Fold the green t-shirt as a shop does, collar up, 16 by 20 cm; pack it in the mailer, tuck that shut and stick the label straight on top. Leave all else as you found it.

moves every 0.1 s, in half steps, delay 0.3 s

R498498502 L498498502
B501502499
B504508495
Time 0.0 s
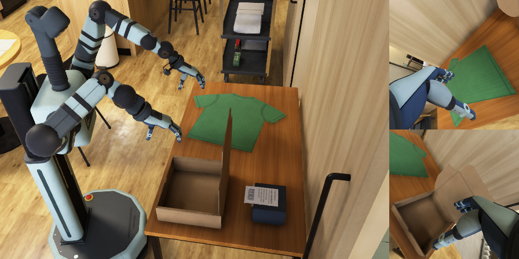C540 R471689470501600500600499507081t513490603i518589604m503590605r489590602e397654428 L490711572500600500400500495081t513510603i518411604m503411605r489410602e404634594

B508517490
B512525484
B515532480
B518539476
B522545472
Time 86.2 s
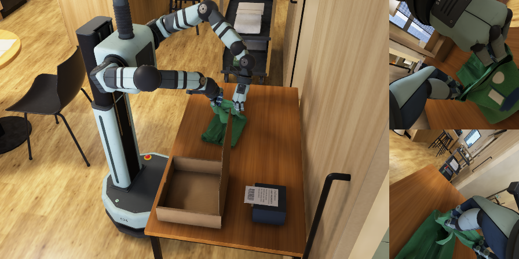C540 R515733572504599510537489592000t512532605i519542605m502541607r489538603e457656506 L539732560505599513537486592000t511466606i519459605m504456606r490462602e510651631

hold
hold
hold
hold
hold
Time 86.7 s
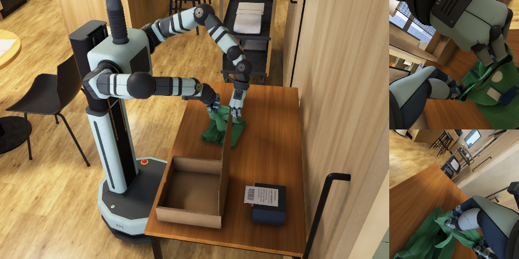C540 R512733565504599509537490592000t512532605i519542605m502541607r489538603e454656497 L536732553505599513537486592000t511466606i519459605m504456606r490462602e506651621

hold
hold
hold
hold
hold
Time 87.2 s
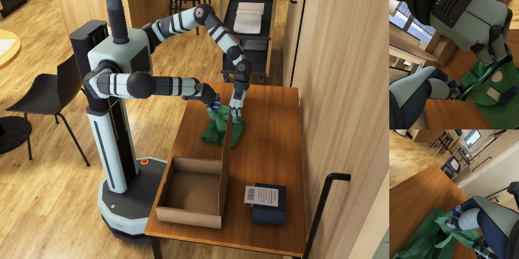C540 R512733564504599510537490592000t512532605i519542605m502541607r489538603e453656496 L536732553505599513537486592000t511466606i519459605m504456606r490462602e506651621

R496504496504500498500 L496502496502500498500
R494508492506500496500 L494508492506500498500
R494514488510500496500 L494514488508500498500
R494518484512500496500 L494516486510500496500
R492520484514500496500 L494518484512500494500
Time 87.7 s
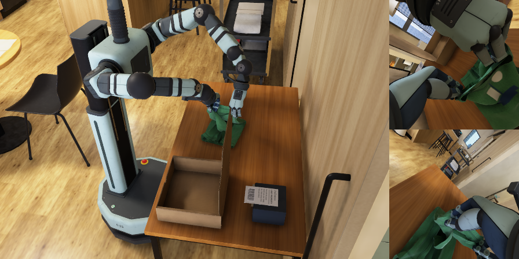C540 R512734564505599511537488592000t512532605i519542605m502541607r489538603e453657496 L536733552506599514537485592000t511466606i519459605m504456606r490462602e506651620

R492522484516500494500 L492522484512500494500
R490526482516500492500 L490526484514500494500
R490528482516500492500 L492526482514500494500
R492530484516500494500 L492528482512500494500
R492532484516500494500 L492530484512500496500
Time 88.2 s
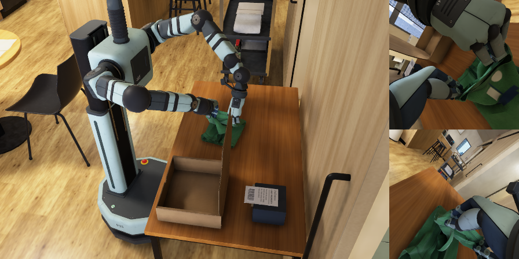C540 R511739560510597524536474590000t512532605i519542605m502541607r489538603e449664489 L535738548510596525536473589000t511466606i519459605m504456606r490462602e503654612

R492532486516500494500 L492530486510500496500
R492532486516502494500 L492532488510500496500
R492530488514500494500 L492530490510502496500
R494528488512500494500 L494526490508502496500
R494524492510500496500 L496522492506500496500
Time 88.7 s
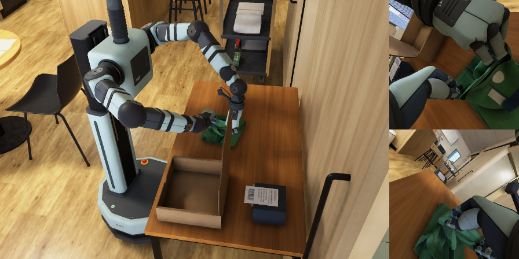C540 R509748556516591538534459584000t512532605i519542605m502541607r489538603e445676483 L533747544514592536535462586000t511466606i519459605m504456606r490462602e499661601

R494518494508500498500 L496518496504500496500
R496510498504500498500 L496508500502500498500
hold
hold
hold
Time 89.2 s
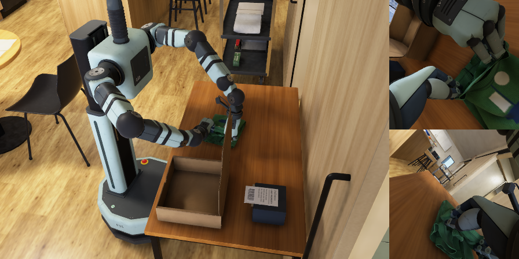C540 R508754553519586547532449580000t512532605i519542605m502541607r489538603e443685481 L532753541518589542534455583000t511466606i519459605m504456606r490462602e496668594

hold
R500498502
R500496504
R500496504
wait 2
R498500498 L498500500498500502500
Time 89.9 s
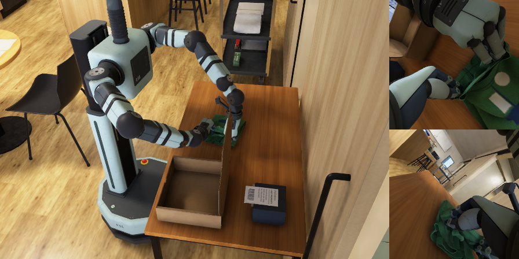C540 R508754553520586547532449580000t512532605i519542605m502541607r489538603e442685481 L532753541518589542534455583000t511466606i519459605m504456606r490462602e496668594

R496502492 L496500496496500502500
R492502488 L494502490494500502500
R490502486502500500500 L494502488492500502500
R490502484 L494502488492500504500
R492502486 L494502488492498504500
R494500488 L494502490494498502500
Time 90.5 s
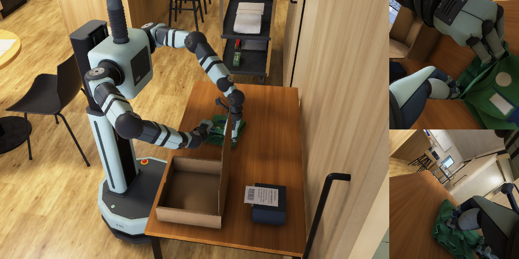C540 R507755551520586548532449580000t512532605i519542605m502541607r489538603e441685480 L531754539516591539534458584000t511466606i519459605m504456606r490462602e497669594

R494500492 L496500494496500502500
R496500496 L496500496
L496498500498500500500
hold
L500498504
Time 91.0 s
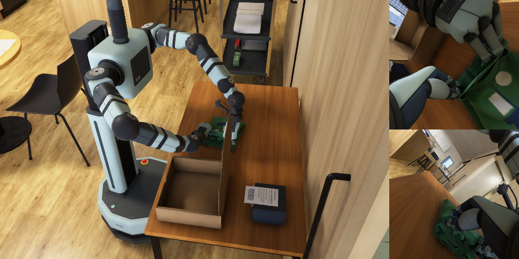C540 R505755547520585548532448579000t512532605i519542605m502541607r489538603e439685479 L530755535513593534535464586000t511466606i519459605m504456606r490462602e497671594

hold
Rt502519493 Lt503481493
Rt501510496i498498499m501500498r499507501 Lt502490497i498502499m499499499r499493501
R496498502498500500500t501494499i500513501m501510499r499516501 L498498502498502500500t502507500i499487502m499488500r499483501
R496498500t500483499i500520500m500520499r500522500 L496498500496502500500t501520499i499480501m500484500r499477501
R496496496t501480500i499522500m501523500r501518499 L496496498492500502500t502522499i499478500m500481500r500480499
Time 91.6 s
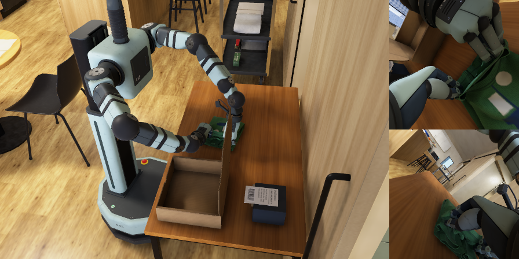C540 R505756547520585548532448579000t512532605i519542605m502541607r489538603e439685479 L530755535513593534535464586000t511466606i519459605m504456606r490462602e498672594

R496496492498500502500t500485500i499516499m500515500 L494496496490500504500t501516499i499484499r501488499
R494494490496500502500i499507499r501508499 L494496494488500504500t500507499i500492498r501494499
R494492488496500502500 L494496490486500504500
R494492488496500502500t499500500r500503500e490498494 L494494490486500504500
R492490490494500502500t500501500e492490496 L492492490486500506500
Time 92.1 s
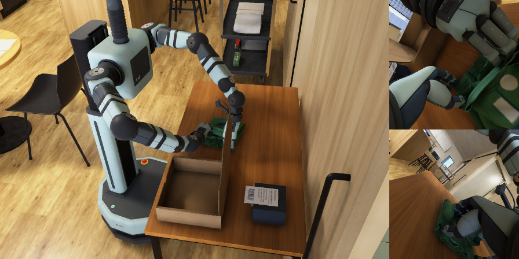C540 R504755545519586547533449580037t513515605i518564606m503564606r489561602e438684478 L530755534512595529536469588036t513485605i517437606m503436606r489437603e499671596

R492486490492500502500t500501500e496482498 L494486492488500506500
R494480490490500504500e494478498 L492482492488500504500
R494476490486500506500e496472500 L492478494486500504500
R496468492482500506500e500460504 L494468496486500506500
R498464498480500508500 L496464500488500506500
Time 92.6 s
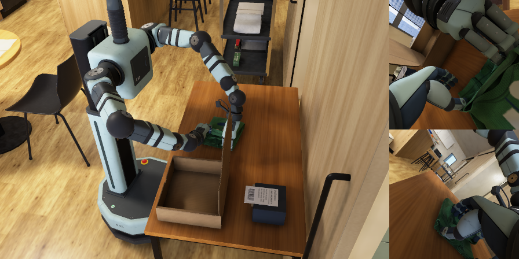C540 R503753542517589543534454582039t513513605i517565605m503565606r489566602e435681477 L528753530507598517538482591040t513487604i518435605m503434606r490434602e502671599

R500460506480500508500 L498460506488498504500
R504458512480498508500 L500460514488498504500
R506464520480498508500 L502466518490500504500
R506474524482500506500 L504476522494500502500
R504484514490500504500 L504486516
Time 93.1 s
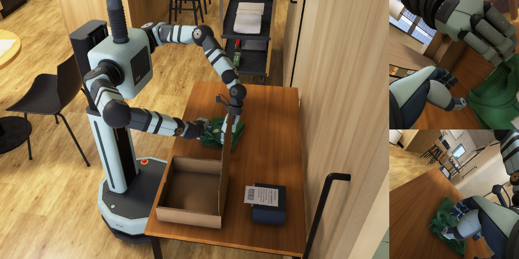C540 R502745539511595528536470588039t513514605i517565605m503565606r489566602e434669478 L527745528502600505538494592040t512487604i518435605m503434606r490434602e504666605

R500494504496500502500 L500494506
hold
hold
hold
hold
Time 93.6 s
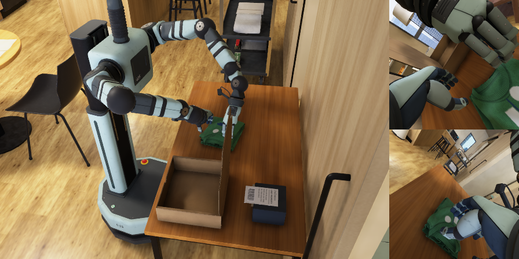C540 R503739542506599516537483591039t513514605i517565605m503565606r489566602e438661482 L528739532501600500537500593040t512487604i518435605m503434606r490434602e506662611

R504498520498500500500t500498500i500501500m500501499r500501500 L504498518498500502500t500501500i500499500m500499499r500498500
R511498534494500502500 L511500534496500502500
R517500544490500504500 L515500546494500502500i500499500m500499500r500499500
R521500550490500504500m500501500 L517500550494500502500
R521500554488500504500 L517500552494500502500
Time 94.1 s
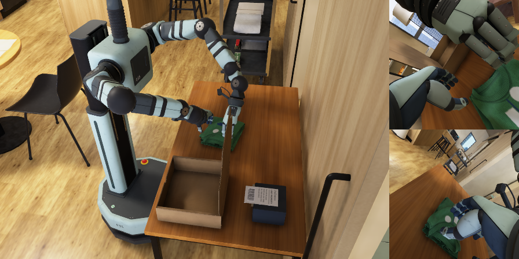C540 R504739543506599515537484591040t513513605i517566605m503565605r489566602e439661483 L528739532500600500538500593041t512487604i518435605m503434605r490434602e507662612

R521498556488500504500 L517500554494502504500e517508548
R521500556488500504500 L519502558494502504500e515510552
R523502560486500504500 L519504560494500502500
R523504558486500504500 L519504558494500502500
R521506558488500504500 L519506556494500504500
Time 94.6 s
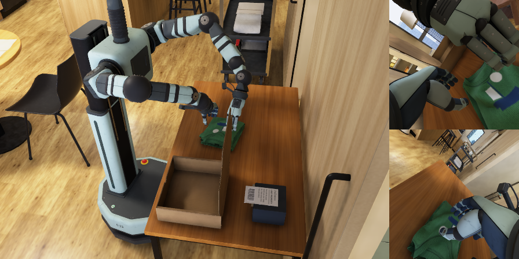C540 R509740556502600505538494593042t512512605i517566605m503567605r489567602e451657494 L533739545498600494538506592042t512488604i518434605m503433605r490433602e511661623

R519514554488500504500 L517512552494500504500
R519520550488500504500 L515520550494500502500
R517524544490500504500 L513526546494500502500
R515526540490500502500 L513526540
R511526534492500502500 L511524534496500500500
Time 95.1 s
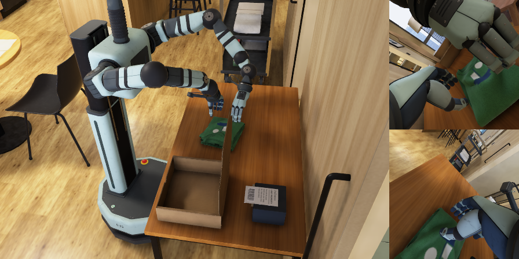C540 R515742572497600493537508592042t512512605i517566605m503567605r489567602e464655511 L539742560495599488538513592042t512488604i518434605m503433605r490433602e514663636

R508522526494500502500 L506520526496500500500
R504512514 L502512514
hold
R496498498 L498498498
hold
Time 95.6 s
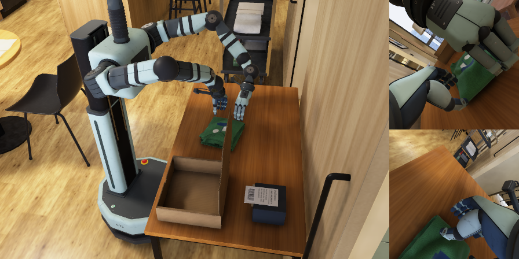C540 R520749582493599485537517591042t512512605i517566605m503567605r489567602e471659525 L543748571493598483538518591042t512488604i518434605m503433605r490433602e516668643

hold
hold
R498498498
R496500496 L496498496
R496500496
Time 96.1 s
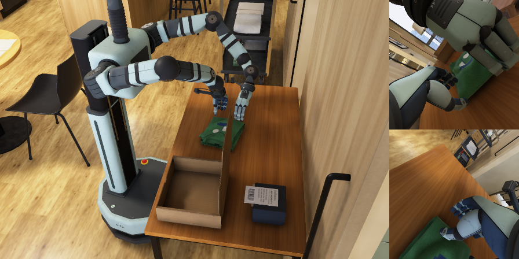C540 R520750583493599484537517591042t512512605i517566605m503567605r489567602e471660526 L543749571493598483538518591042t512488604i518434605m503433605r490433602e516669643

hold
hold
L498498500
R498502498 L498502500
R496510494 L496510498
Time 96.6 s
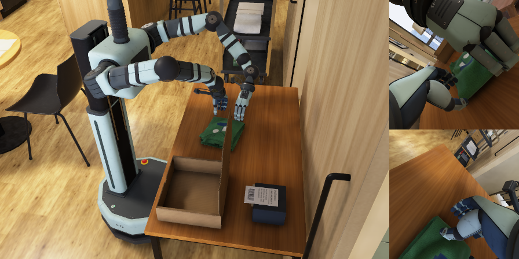C540 R520750582493599484537517591042t512512605i517566605m503567605r489567602e471660526 L543749571493598483537518591042t512488604i518434605m503433605r490433602e516669643

R494518492 L494518496
R494522492 L494522494
R496524494498500500500 L494524494
R496522492 L494522496
R494522492 L494520498
R494522492 L494520496
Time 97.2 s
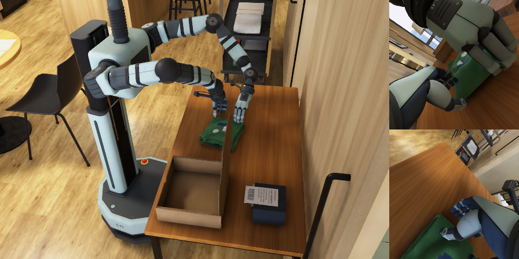C540 R519753581493599484537517591042t512512605i517566605m503567605r489567602e472662525 L543753570493598483537518591042t512488604i518434605m503433605r490433602e516671642

R496516494 L496516496
R498508498 L496508498
R496504500 L496502498
R496502498 L496502500
R496502498 Li500499500
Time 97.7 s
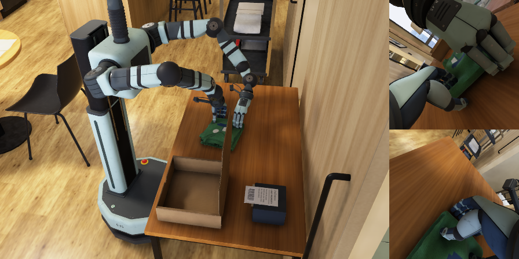C540 R519759579493598483537518591042t512512605i517566605m503567605r489567602e473665525 L542759569493598483537518591042t512488604i518434605m503433605r490433602e517675640

R498502498
R498502498
hold
Li499499501
Ri500501501 Lt501500501
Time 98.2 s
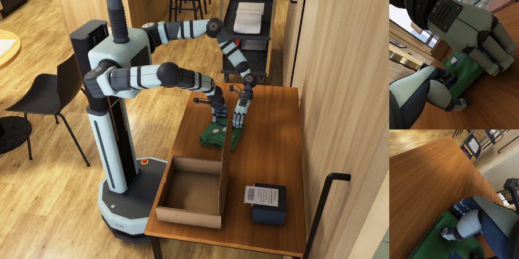C540 R519760579493598484537518591042t512512605i517566605m503567605r489567602e473666525 L542759569493598483537518591042t512488604i518433605m503433605r490433602e517675640

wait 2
Rt501500500
Rt501501500i500499500r500499500 Lt501499500i501501500m500501500r500501500
Rt500504500i500495500m500496500r500496500 L496504498t500496500i501505500m500504500r500504500
R496504496t500505500i500494500r500495500 L496504496t500495499i500506499m500505500r500505500
R496502494t500505500m500495500r500495500 Li500507499m500505500r500505500
R494502492t500505500i500494500m500495500r500495500 L496502496t500495500i500507500m500505500r500505500
Ri500494500r500495500 L496500496t500496500i500505500m500505500r500505500
R496500494t500505500i500494500m500496500r500495500 L494500496t500496500i500506500m500505500r500505500
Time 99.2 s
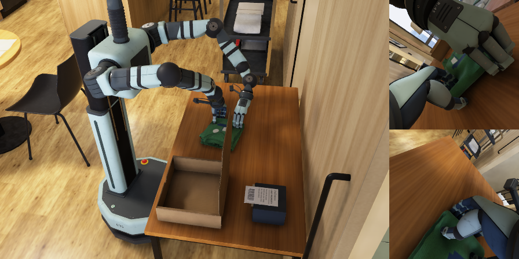C540 R519760579493598484537517591035t512515605i517562606m503563605r489563602e473666525 L542759569493598483538518591036t512485605i518437606m503437605r490437602e517675640

R496500494t500505500i500493500m500496501r500495500 Lt500496500i500507500m500505500r500505500
Rt500505500i500493500m500496501r500495500 L496502496t500496500m500505500r500506500
R496500496t500505500i500493500m500495500r500495500 L496502496t500496500i500507499m500505500r500506500
R496500494t501506499i500492499m500494499r500495500 L496502498t500495500i500508499m500505500r500506500
Rt501507499i500492499m500494499r500494500 L496502498t500495500i500507499m500505500r500506500
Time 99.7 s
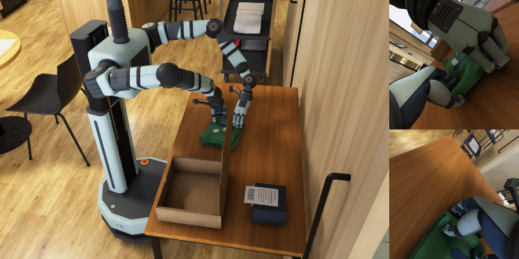C540 R518760578493598483537518591023t512520605i517553606m503557606r489556602e473665524 L541759568493598483537518591023t513480604i518444606m503443605r490444602e517675639

R496500496t501507500i500492499m500494500r500494500 L496502498t500495500i500507500m500505500r500506500
R496502494i500493499m500495500r500494500 L496502498t500494500i500507500m500505500r500506499
R496502494t500502500i500492498m500495500r500494500 L496502496t500493499i500508499m500506499r500506499
Ri500495499m500494500r500493499 Lt500492499i500510498m500506499r500506499
Rm500494500r500493499 Lt500497499i500508498m500506500r500505500
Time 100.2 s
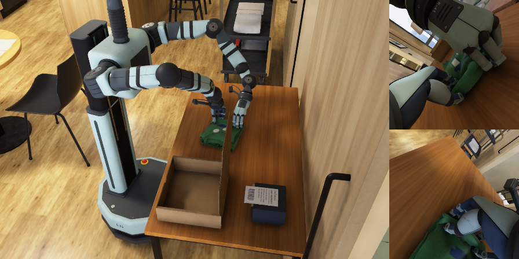C540 R518760577493598484537518591012t512523605i518546607m503549606r489548603e472665523 L541759567493598483537518591013t513476605i518450606m503450606r489452603e517675639

Rm500494500r500494499 Li499503499m500505500r500505500
Rt501504499m500493499 Lt499498499m500506500r500504500
Rt501513497i499494498m501498498 Lm500506499
Rt502520495i499490496m501497497 Lt500491498i500506498m500502499
Rt503526493i498488495m501496497 Lt500484496i500509497m500503498
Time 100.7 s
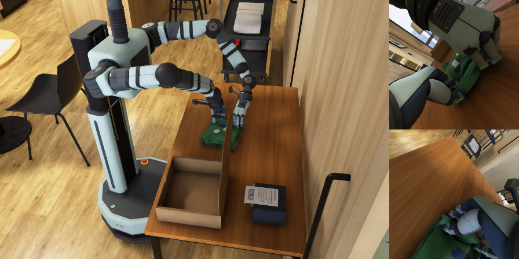C540 R517760577494598484537518591009t512520606i518542605m503542606r489540602e472665523 L541758566493598483537518591007t513476605i518456606m503456606r489460603e517675638

R498502498 Lt501478493i499512495m501505497
Lt501478493i498512495
Rt503524492m500494497
hold
hold
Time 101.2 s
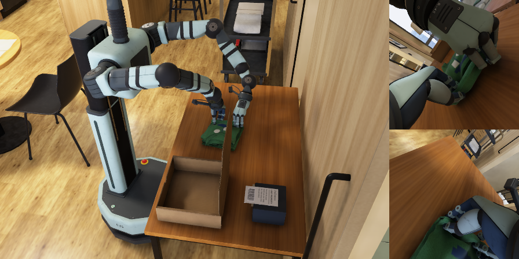C540 R518760576494598483537518591005t512523606i521539604m503542605r489540603e472665523 L541758566493598483538518591004t513474605i518458606m503457606r489461603e517675638

Li501513495
R498500498t503525492 L500500500502498500500
R496490496502500498500 L498492498504498500500m500506497
R494478494504500498500 L496480496504500500500t500478493
R494470492506502498500 L494470492506500498500t500478492
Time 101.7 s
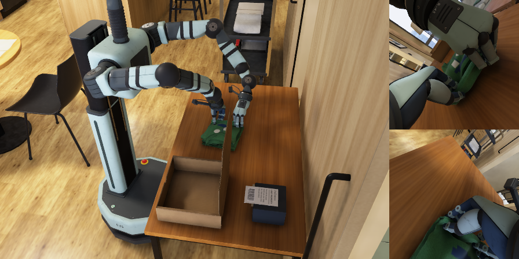C540 R518760576493598483537518591004t512523606i521539604m502541605r489540603e472665523 L541758566493598483537518591004t514474605i519458605m504457606r489461603e517675638

R492464488506502498500 L494464488506500498500m500507497
R490460486506500498500 L492460484506500498500
R490458484506500498500 L492456482506500498500
R490456482504500498500 L490454480504500498500
R488454480504500498500 L488454478504500498500
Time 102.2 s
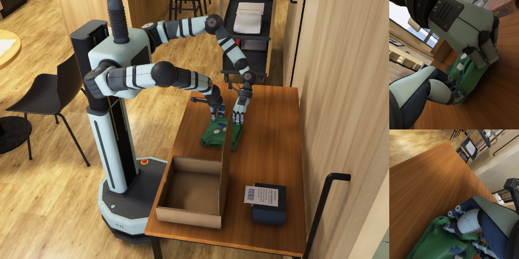C540 R517753574495599487538514591004t512523606i521539604m502541605r488540603e469661519 L540752564494599488537513592003t514474605i522459605m503458606r489461603e516670637

R486452476506500498500 L488452474504500498500
R484452472506500498500 L485452470506500498500
R481452468506500498500 L481452466506500498500
R479452468e465484463 L481450466504500498500
R477452468504500500500e463484465 L481450468504500498500
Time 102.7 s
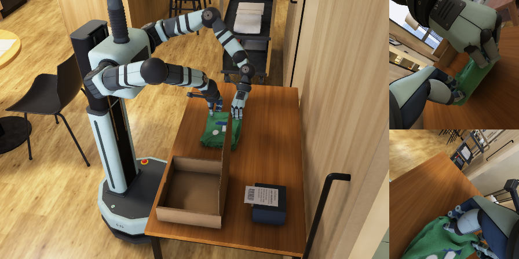C540 R514741569497600492538509592004t512524606i521539604m502541605r488540603e463653511 L537740558496600492537508593003t514474605i522459605m502458606r489461603e513660634

R477450468506500498500 L479450468504502498500
R475452468 L477450466504502498500
R473454468504500500500 L475450464504500498500
R473454468504500500500 L475452466
R473454470504500498500 L475454470504500498500
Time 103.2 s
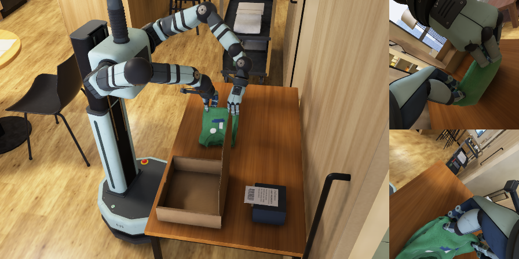C540 R509727560499600497538503592004t512524606i521539604m502541605r488540603e451647501 L532726549498600497537503593003t514474605i522459605m502458606r489461603e508652628

R474454476 L478454476
R476456482502500500500 L478454480
R478456486 L478454484500500500500
R478456490 L480456488
R480458492 L482456492
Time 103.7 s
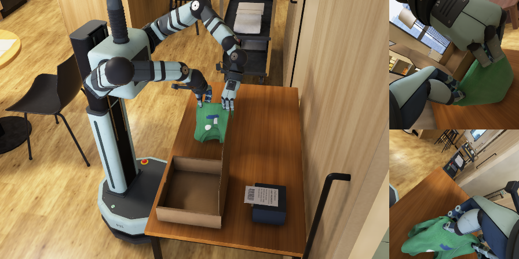C540 R502715552500600500538500592004t512524606i522539604m502541605r488540603e438641494 L526714541500600501537500593003t515474605i522459605m502458606r489462602e503645622

R480460494 L482460494
R482464496 L484464494
R484468496 L486468496
R486472498 L488472498
R490480500 L490480500
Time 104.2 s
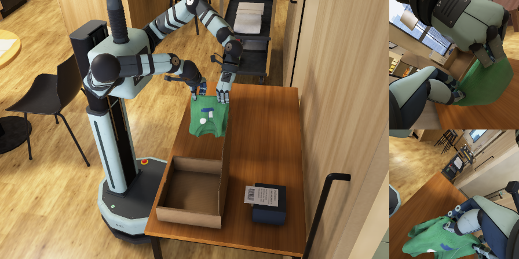C540 R497704548500600500538500592004t512524606i522539604m502541605r488540603e429637492 L521703538500600501537499593003t515474605i522459605m502458606r489462602e499639622

R494490502 L494488502
hold
hold
hold
hold
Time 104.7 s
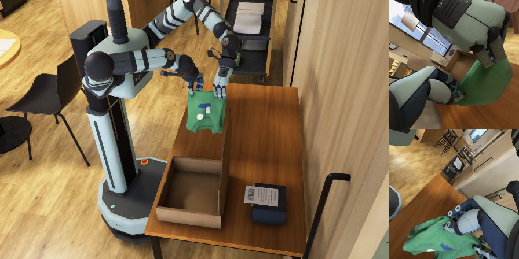C540 R495698548500600500538500592004t512524606i522539604m502541605r488540603e425636492 L518697537500600501537499593003t515474605i522459605m502458606r489462602e496637622

hold
hold
hold
hold
hold
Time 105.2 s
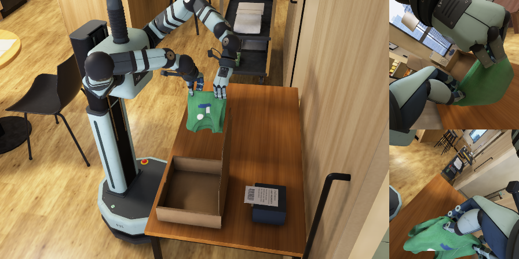C540 R495698548500600500538500592004t512524606i522539604m502541605r488540603e425636492 L518697537500600501537499593003t515474605i522459605m502458606r489462602e496637622

hold
hold
hold
hold
hold
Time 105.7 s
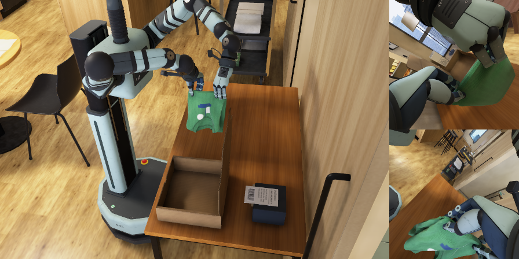C540 R495699548500600500538500592004t512524606i522539604m502541605r488540603e425636492 L518697537500600501537499593003t515474605i522459605m502458606r489462602e496637622

hold
hold
hold
hold
hold
hold
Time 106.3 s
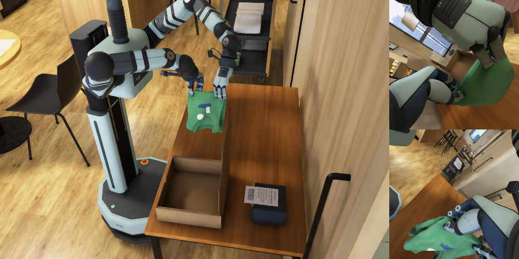C540 R495699548500600500538500592004t512524606i522539604m502541605r488540603e425636492 L518697537500600501537499593003t515474605i522459605m502458606r489462602e496637622

hold
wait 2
B500496501
B501489502
B501482504
B501475505
